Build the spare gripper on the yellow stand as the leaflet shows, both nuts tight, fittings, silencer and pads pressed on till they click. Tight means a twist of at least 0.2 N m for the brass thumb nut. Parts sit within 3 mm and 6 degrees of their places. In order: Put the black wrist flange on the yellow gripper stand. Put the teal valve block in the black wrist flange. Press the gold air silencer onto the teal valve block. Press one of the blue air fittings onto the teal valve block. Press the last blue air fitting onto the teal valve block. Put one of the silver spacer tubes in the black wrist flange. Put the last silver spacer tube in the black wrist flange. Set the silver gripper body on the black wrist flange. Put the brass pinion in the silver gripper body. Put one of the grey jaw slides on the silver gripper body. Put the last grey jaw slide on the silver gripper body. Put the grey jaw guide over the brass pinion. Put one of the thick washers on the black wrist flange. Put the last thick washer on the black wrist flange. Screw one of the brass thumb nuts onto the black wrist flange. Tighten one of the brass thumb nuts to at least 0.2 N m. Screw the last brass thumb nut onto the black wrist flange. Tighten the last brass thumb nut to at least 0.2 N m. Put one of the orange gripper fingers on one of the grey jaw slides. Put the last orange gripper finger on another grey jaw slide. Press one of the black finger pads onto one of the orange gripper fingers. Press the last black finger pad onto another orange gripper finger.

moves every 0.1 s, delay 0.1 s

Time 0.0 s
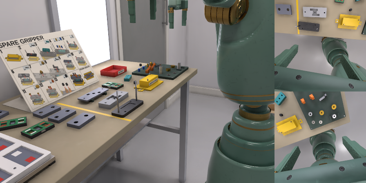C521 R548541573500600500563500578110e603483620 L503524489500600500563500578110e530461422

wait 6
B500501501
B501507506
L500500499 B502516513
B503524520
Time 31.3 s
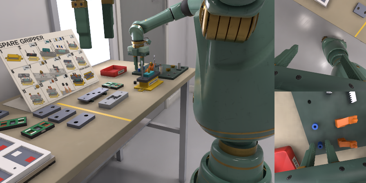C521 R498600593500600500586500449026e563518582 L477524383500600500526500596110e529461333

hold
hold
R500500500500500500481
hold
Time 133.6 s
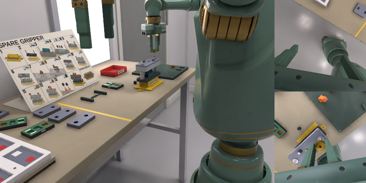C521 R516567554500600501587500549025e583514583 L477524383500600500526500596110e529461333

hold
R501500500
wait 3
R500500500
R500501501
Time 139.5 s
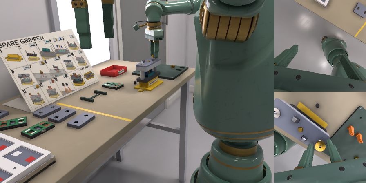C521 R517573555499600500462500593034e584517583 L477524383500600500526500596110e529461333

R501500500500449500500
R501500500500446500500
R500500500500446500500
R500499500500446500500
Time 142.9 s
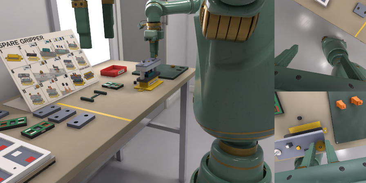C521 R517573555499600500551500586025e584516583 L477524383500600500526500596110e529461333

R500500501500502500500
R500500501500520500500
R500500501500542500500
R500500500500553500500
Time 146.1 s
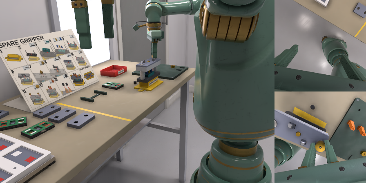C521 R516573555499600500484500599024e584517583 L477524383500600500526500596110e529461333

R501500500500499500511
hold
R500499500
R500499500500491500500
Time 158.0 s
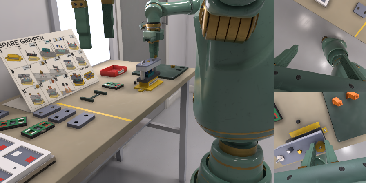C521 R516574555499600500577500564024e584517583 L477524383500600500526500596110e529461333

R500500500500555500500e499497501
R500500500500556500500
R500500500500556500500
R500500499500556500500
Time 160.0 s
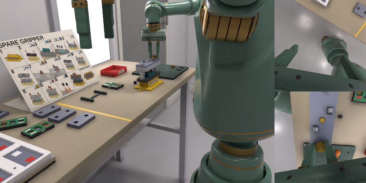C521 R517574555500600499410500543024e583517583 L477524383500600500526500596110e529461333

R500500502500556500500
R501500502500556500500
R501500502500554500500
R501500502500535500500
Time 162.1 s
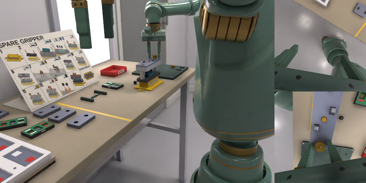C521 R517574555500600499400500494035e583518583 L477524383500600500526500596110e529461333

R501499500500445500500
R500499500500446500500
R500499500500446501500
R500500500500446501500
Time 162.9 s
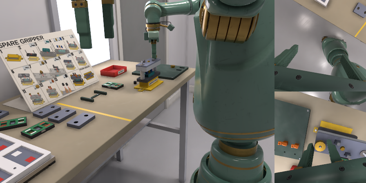C521 R516574555501600500505500400035e583517583 L477524383500600500526500596110e529461333

R500499500500446500500
R500499500500446500500
R500499500500446500500
R501500500500446500500
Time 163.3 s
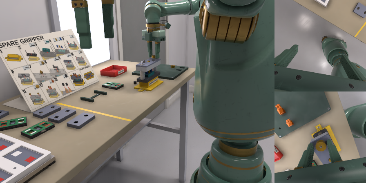C521 R516574555501600501577500437035e583517583 L477524383500600500526500596110e529461333

R501500500500445500500
R501499500500445500500
R501499500500446500500
R500500500500446500500
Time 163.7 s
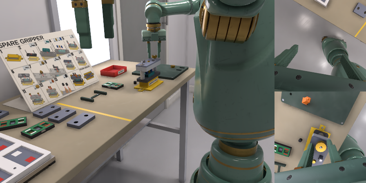C521 R516574555499600501597500525035e584517583 L477524383500600500526500596110e529461333

R500500500500449500500
R500500500500467500500
R500500500500488500500
hold
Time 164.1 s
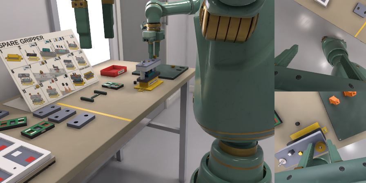C521 R516574555499600500565500576035e584517583 L477524383500600500526500596110e529461333

hold
R501499499
R501498499500500500482
R500498500
hold
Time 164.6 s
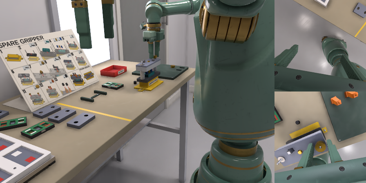C521 R516574555499600500565500576035e584517583 L477524383500600500526500596110e529461333

hold
hold
hold
hold
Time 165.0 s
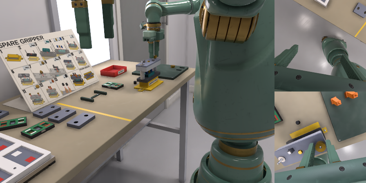C521 R516574555499600500565500576024e584517583 L477524383500600500526500596110e529461333

hold
R501500500500504500500
R501500500500523500490
R501500499500543500500
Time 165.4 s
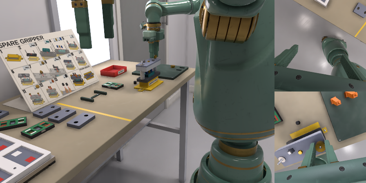C521 R516574555499600501570500571024e584517583 L477524383500600500526500596110e529461333

R501500499500552500500
R501500499500554500500
R500500499500554500500
R500500499499555500500e498498500
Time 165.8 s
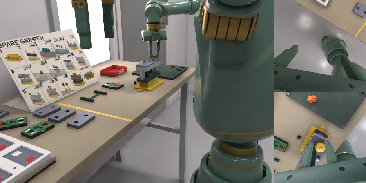C521 R517574555500600501599500510024e584517583 L477524383500600500526500596110e529461333

R500500499499555500500
R500501500500554500500
R500500500500554500500
R499500500500554500500
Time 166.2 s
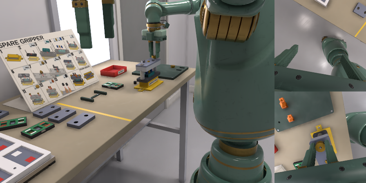C521 R517574555501600501567500426024e583517583 L477524383500600500526500596110e529461333

R499500500500554500500
R499500500501554501500
R499500501501555501500
R499500501500554500500
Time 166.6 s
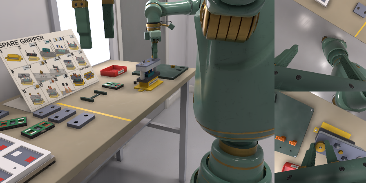C521 R517574555501600500501500400024e583517583 L477524383500600500526500596110e529461333

R499500502500554500500
R499500502501555501500
R499500502501555501500
R499500502501554500500
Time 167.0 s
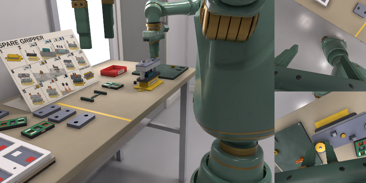C521 R517574554501600499427500432024e583518583 L477524383500600500526500596110e529461333

R499500502500554500500e499498500
R500500502501555500500
R500500502501555500500
R500500501500553500500
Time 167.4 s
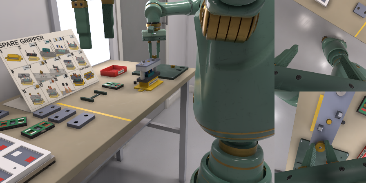C521 R517574554500600499402500518024e583518583 L477524383500600500526500596110e529461333

R500500501500540500500
R500500501500526500500
R500500500500490500500
hold
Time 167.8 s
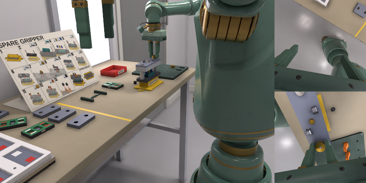C521 R517574554500600499420500560024e584518583 L477524383500600500526500596110e529461333

hold
hold
hold
R500500500500499500514
R500500500500499500511
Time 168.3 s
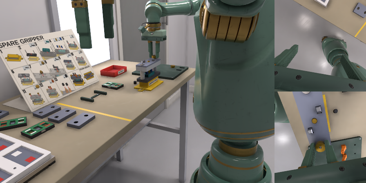C521 R517574554500600499413500550024e583518583 L477524383500600500526500596110e529461333

hold
hold
hold
hold
R501492500
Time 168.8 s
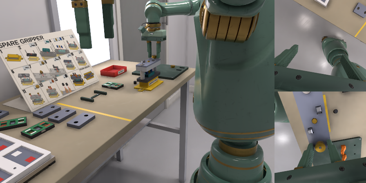C521 R516574554500600499413500549035e583518583 L477524383500600500526500596110e529461333

R502484502500498500500
R507481509500488500500
R512482517500477500500
R517490526500468500500
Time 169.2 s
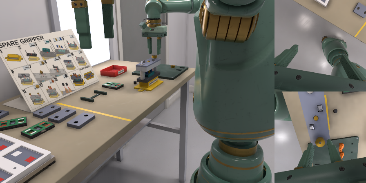C521 R518567557500600499407500537035e588515582 L477524383500600500526500596110e529461333

R520499532500463500504
R522506536500462500500
R523510537501462500500
R524513537501461500500
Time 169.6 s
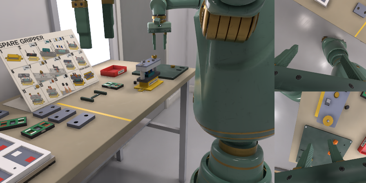C521 R526567570500600499400500490039e597511580 L477524383500600500526500596110e529461333

R525515537500461500500
R525518538500462501500e516495493
R524521538501462501500
R523523536501462501500
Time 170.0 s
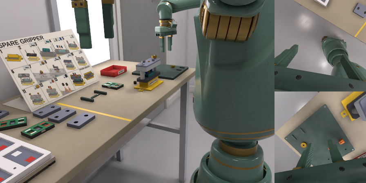C521 R537575589500600499428499431039e607507577 L477524383500600500526500596110e529461333

R522525533501463500500
R517526526501466500500
R512527519501472500500
R507523510500484500500
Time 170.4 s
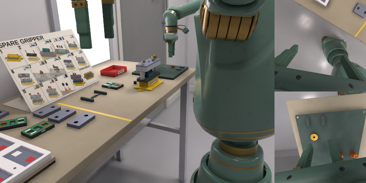C521 R545587602500600499473499404039e607506577 L477524383500600500526500596110e529461333

R503517504500494500500
R501509501
R500503500
hold
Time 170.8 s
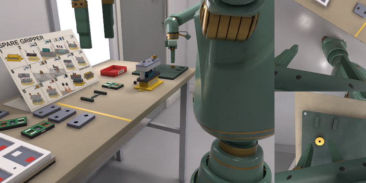C521 R546593605501600499483499402039e606507578 L477524383500600500526500596110e529461333

hold
R500506500
R501512501
R501513501
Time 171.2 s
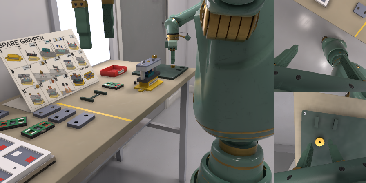C521 R546596605501600499483500402039e605508578 L477524383500600500526500596110e529461333

R501511500
R500509499
R500507500501500501500
hold
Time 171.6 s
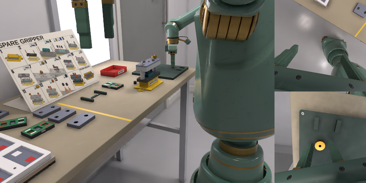C521 R546600605500600499482500402039e603509578 L477524383500600500526500596110e529461333

hold
hold
R500500500500500500478
hold
hold
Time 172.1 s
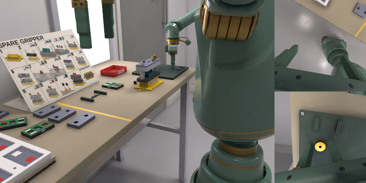C521 R546601605500600500482500402026e603509578 L477524383500600500526500596110e529461333

hold
hold
hold
R500490499500500500490
R498479497500498500500
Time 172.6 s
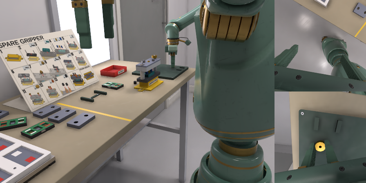C521 R546600605500600500482500402024e603509578 L477524383500600500526500596110e529461333

R493468488500488500500
R486461479500476500500e508495496
R480462472499469499500
R476467468499465499500
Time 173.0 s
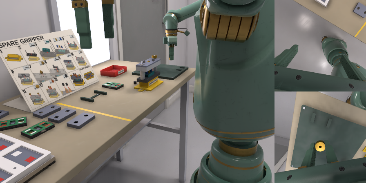C521 R541584597500600500513500401024e607506577 L477524383500600500526500596110e529461333

R476472464499463500500
R477475460499463500500
R476478458500464500500
R474480457500464500500
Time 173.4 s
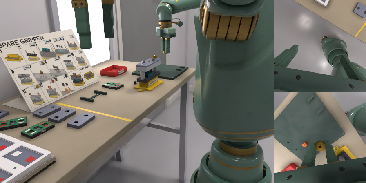C521 R531572579500600501564501423024e603507579 L477524383500600500526500596110e529461333

R473483456499463500500
R472486456499463499500
R472486455499463500500
R471486454499463500500
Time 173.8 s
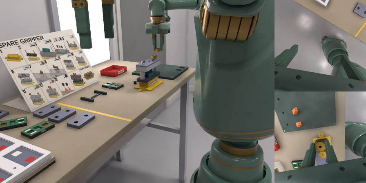C521 R519566559500600500595500470024e588516582 L477524383500600500526500596110e529461333

R472487454500462500500e447518503
R472489455500461500500
R473493457500460500500
R475498460499460500500
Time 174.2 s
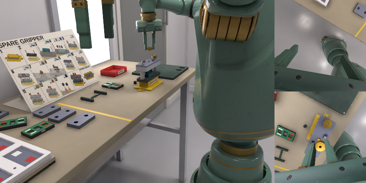C521 R508561539500600501596499529024e564522581 L477524383500600500526500596110e529461333

R480502469499467500500
R486506478500475501500
R492510488500486501500
R497511495
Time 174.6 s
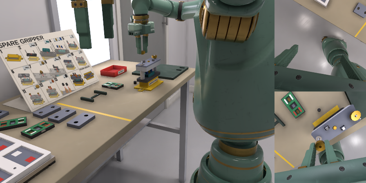C521 R501564529500600501577499563024e552523578 L477524383500600500526500596110e529461333

R500511499
R501509501500500500500
R501505501
hold
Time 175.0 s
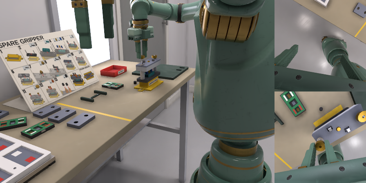C521 R501568528500600501577500564024e552525578 L477524383500600500526500596110e529461333

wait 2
R500500500
R500501499
R501502498
R501503499
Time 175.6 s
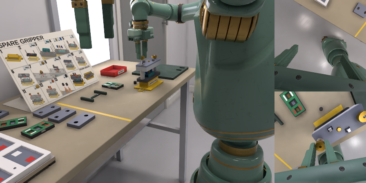C521 R501568528500600501577500564024e552526578 L477524383500600500526500596110e529461333

R500503499499500500500
R500503499
R500503499
R500503500
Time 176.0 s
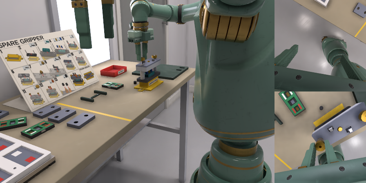C521 R501570528500600500577500564024e552526578 L477524383500600500526500596110e529461333

R500503500
R500504500
R501505500
R501504500
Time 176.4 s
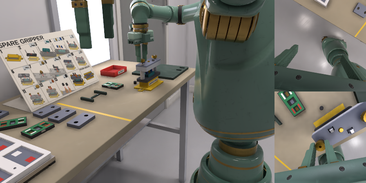C521 R501572528500600500577500564024e553527578 L477524383500600500526500596110e529461333

R501502500
hold
hold
R500500500500524500500
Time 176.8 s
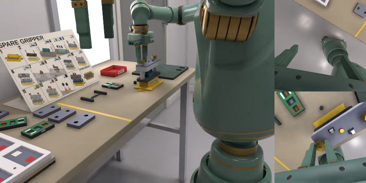C521 R501573528500600500577500564024e553528578 L477524383500600500526500596110e529461333

R500501500500548500500
R500501500500556500500e500514497
R501501500500557500500
R501501500500557500500
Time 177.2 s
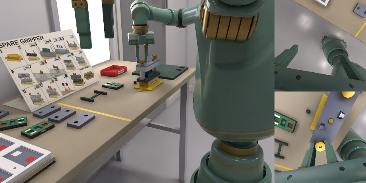C521 R501573528500600500599500490024e553532577 L477524383500600500526500596110e529461333

R500501500500557500500e500504499
R500501500500557500500e500500500
R500501500500557500500e500500500
R501501500500557500500e500499500
